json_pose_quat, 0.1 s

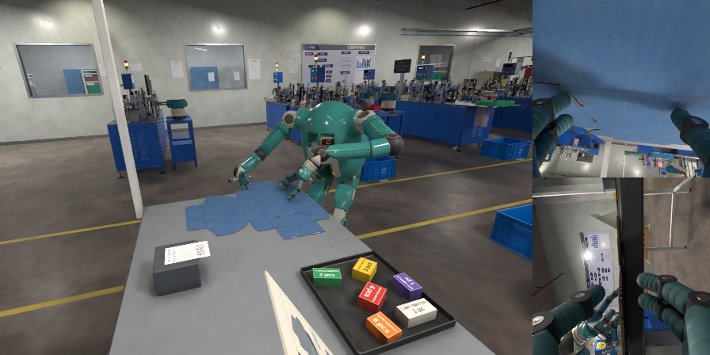R 608 -174 801, 61 80 0, 0 0 -100, 32, tips 0 -25 146, 12 24 146, -12 25 146. L 617 65 822, 51 -49 -71, 63 77 -7, 100, tips 0 59 145, 12 -58 147, -12 -57 147. Base. Camera 1604 712 1304, -75 -58 -33, -60 80 -3
{"right": {"position": [0.608, -0.174, 0.801], "rotation": [0.670, -0.670, 0.227, -0.225], "gripper": 0.032, "thumb": [0.000, -0.025, 0.146], "index": [0.012, 0.024, 0.146], "middle": [-0.012, 0.025, 0.146]}, "left": {"position": [0.617, 0.065, 0.822], "rotation": [0.348, 0.299, 0.874, -0.160], "gripper": 0.100, "thumb": [0.000, 0.059, 0.145], "index": [0.012, -0.058, 0.147], "middle": [-0.012, -0.057, 0.147]}, "base": [0.000, 0.000, 0.000]}

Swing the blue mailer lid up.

{"right": {"gripper": 0.024, "thumb": [0.000, -0.020, 0.146], "index": [0.012, 0.019, 0.146], "middle": [-0.012, 0.021, 0.146]}, "left": {"middle": [-0.012, -0.058, 0.147]}}
